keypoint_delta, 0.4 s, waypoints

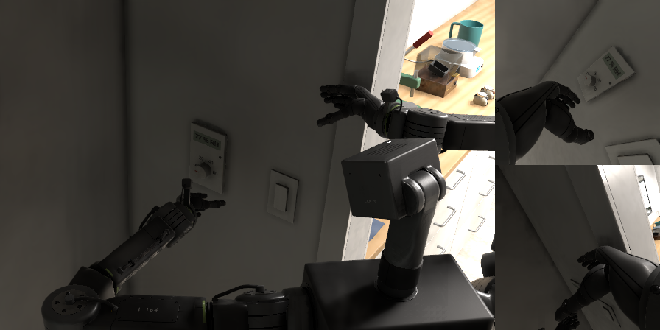R 181 574 1183, -93 32 18, 13 -18 98, 81, tips 13 -10 103, 18 89 104, 3 89 105, -11 90 102, -24 88 86. L -19 882 1306, 78 22 58, 62 -32 -71, 52, tips 13 -7 105, 18 -72 105, 3 -72 105, -10 -73 102, -23 -74 92. Camera 2081, 4 51 86, 100 -7 0

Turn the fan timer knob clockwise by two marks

R500500500500500500500500500 L471526547471447556454471537t500500500i500500500m500499500r500500500
